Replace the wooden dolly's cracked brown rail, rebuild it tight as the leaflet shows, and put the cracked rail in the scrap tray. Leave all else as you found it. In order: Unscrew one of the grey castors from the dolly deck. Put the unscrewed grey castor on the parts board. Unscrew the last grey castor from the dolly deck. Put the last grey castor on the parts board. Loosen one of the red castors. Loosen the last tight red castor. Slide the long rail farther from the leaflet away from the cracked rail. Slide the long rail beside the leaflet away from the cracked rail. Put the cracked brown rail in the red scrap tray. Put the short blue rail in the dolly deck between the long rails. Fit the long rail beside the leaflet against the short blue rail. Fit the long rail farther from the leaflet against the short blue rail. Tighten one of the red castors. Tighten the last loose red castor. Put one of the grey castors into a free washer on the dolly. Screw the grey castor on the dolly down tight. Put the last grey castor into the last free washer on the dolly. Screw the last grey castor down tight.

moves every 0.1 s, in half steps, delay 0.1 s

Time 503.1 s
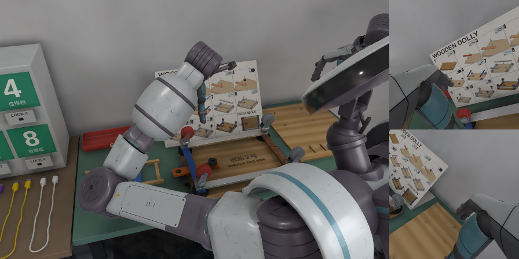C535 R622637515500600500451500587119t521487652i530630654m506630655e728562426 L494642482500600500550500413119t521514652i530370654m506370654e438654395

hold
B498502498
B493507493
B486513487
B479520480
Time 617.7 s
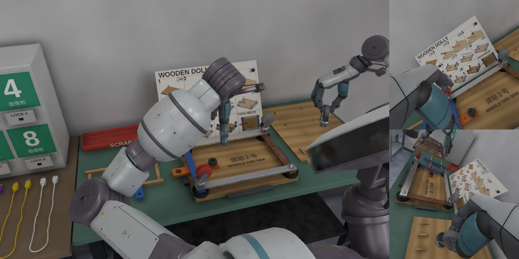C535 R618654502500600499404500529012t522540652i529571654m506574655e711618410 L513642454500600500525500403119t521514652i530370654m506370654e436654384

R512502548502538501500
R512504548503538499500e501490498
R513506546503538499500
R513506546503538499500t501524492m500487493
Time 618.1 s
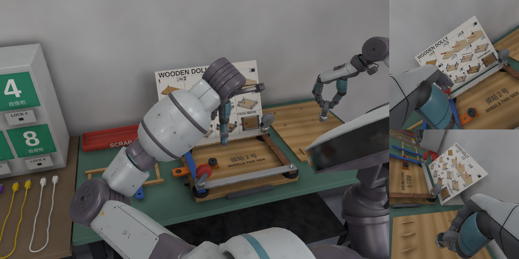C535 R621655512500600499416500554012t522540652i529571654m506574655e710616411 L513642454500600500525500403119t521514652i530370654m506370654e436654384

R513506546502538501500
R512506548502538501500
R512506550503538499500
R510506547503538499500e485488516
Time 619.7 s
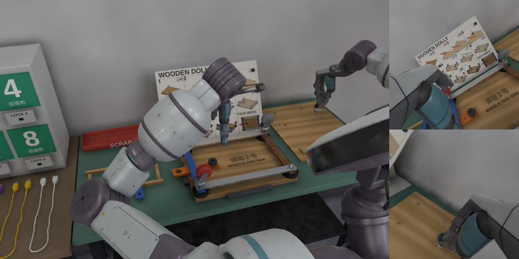C535 R627663537500600501475499597012t522540653i529571654m505573655e702615419 L513642453500600500525500403119t521514652i530370654m506370654e436654385

R493514502497500497500
R494512500
R495512503499500497500
R495514503499500496500
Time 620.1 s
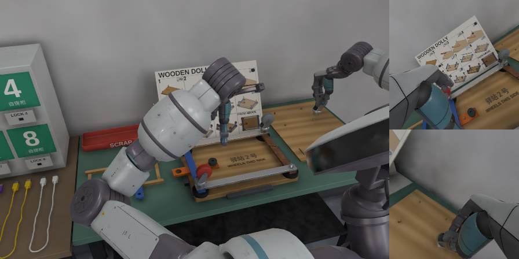C535 R626666537502600499475502597012t522540653i529571654m505573655e700615420 L513642454500600500525500403119t521514652i530370654m506370654e436654385

R495514503
R493514502499500497500
R495514503499502497500
R496512501499502497500
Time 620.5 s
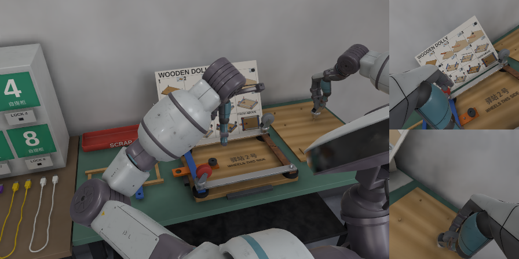C535 R625669538504600498475503597012t522540653i529571654m505573655e698615422 L513642454500600500525500403119t521514652i530370654m506370654e436654385

R498508499499500497500t500524491
hold
hold
R500498500
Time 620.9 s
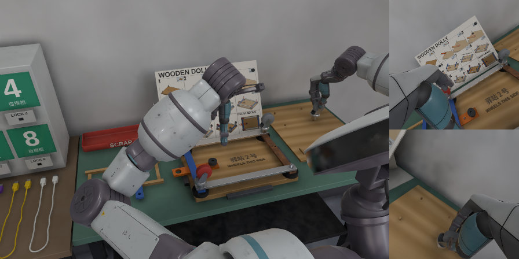C535 R625671538505600497475504597012t522540653i529571654m505573655e698616422 L513642454500600500525500403119t521514652i530370654m506370654e436654385

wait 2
R497500501
R497502501
R498504499
R500506500
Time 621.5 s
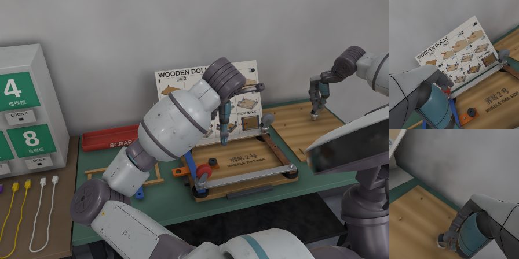C535 R625671538505600497475504597012t521540652i529571654m505573655e697616422 L513642454500600500525500403119t521514652i530370654m506370654e436654385

R500506500
R500504500t501523492i500486495m502486493
R499506497
R499510497
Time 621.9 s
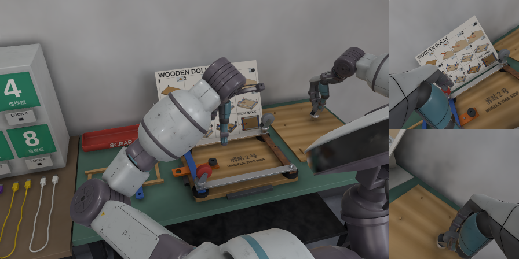C535 R625672538505600497475504597012t522540652i529571654m506574655e698616422 L513642453500600500525500403119t521514652i530370654m506370654e436654385

R499512497
R500516500
hold
hold
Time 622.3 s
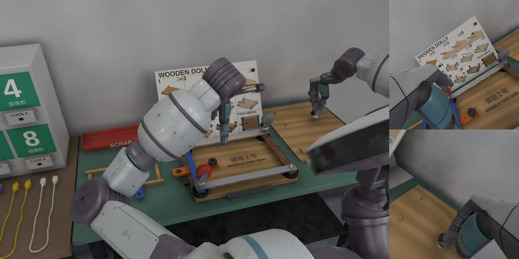C535 R625672538505600498475503597012t521540652i530570654m506574655e698616422 L513642453500600500525500403119t521514652i530370654m506370654e436654385

R500506500
R500498500
R500498500
R502498501
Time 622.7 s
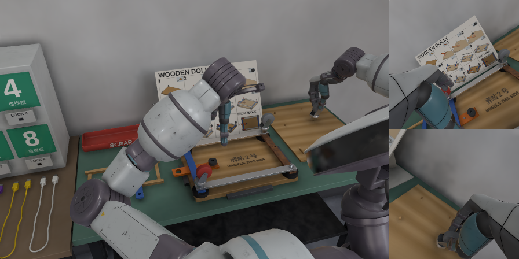C535 R625672538505600498475504597012t521540652i530570654m506574655e698616422 L513642453500600500525500403119t521514652i530370654m506370654e436654384

hold
R502500501
R502502501
R500504500
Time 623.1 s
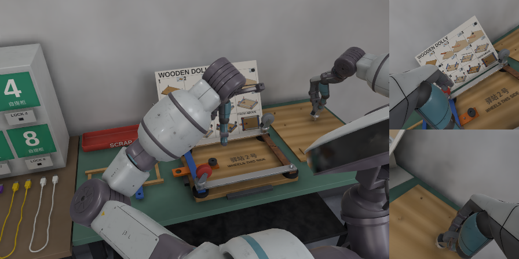C535 R625672538505600497475504597012t521540652i530570654m507574655e698616422 L513642453500600500525500403119t521514652i530370654m506370654e436654385

R500504500
R500506500e497494501
R500508500m500485492
hold
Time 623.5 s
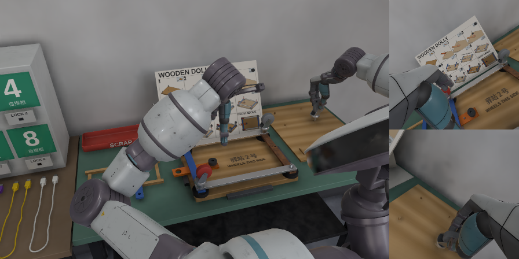C535 R625672538505600497475504597012t521540652i530570654m507574655e697616422 L513642453500600500525500403119t521514652i530370654m506370654e436653384

R500508500
hold
hold
hold
